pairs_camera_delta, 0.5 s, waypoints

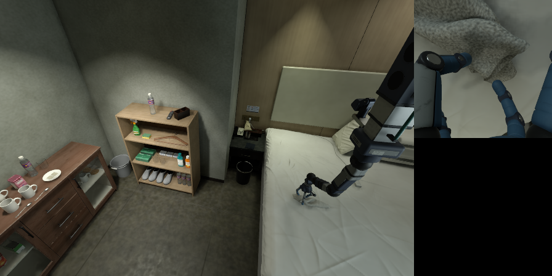R 901 539 1761, 0 81 59, -91 -24 34, 49, tips 0 -32 146, 114 0 129, 0 32 146, -115 0 129. Base. Camera 1529, 0 -80 -60

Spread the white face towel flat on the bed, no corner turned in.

position x=+0 y=+19 z=+13 rotation rx=+0.2 ry=+0.1 rz=+0.1 grip=+1 thumb thumb_x=+0 thumb_y=+1 thumb_z=+0 index index_x=+0 index_y=+0 index_z=+0 middle middle_x=+0 middle_y=-1 middle_z=+0 ring ring_x=+1 ring_y=+0 ring_z=+0
